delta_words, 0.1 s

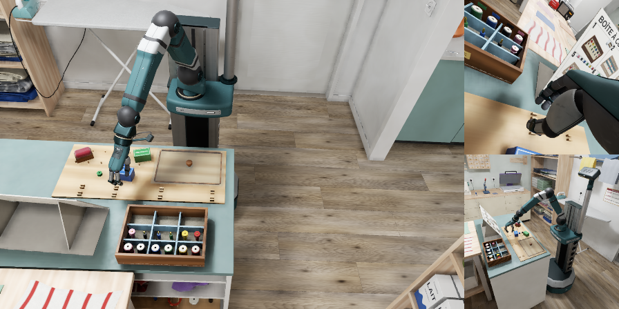R -347 1038 824, 0 100 -1, -39 0 -92, 30, tips 15 24 124, 21 69 125, 4 69 125. Base. Camera 1133, 4 73 68, 100 -6 0

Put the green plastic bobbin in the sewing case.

R left 49 down 1 away 31 cw 6 open 1t500500500i500499500m500499500 B500500500
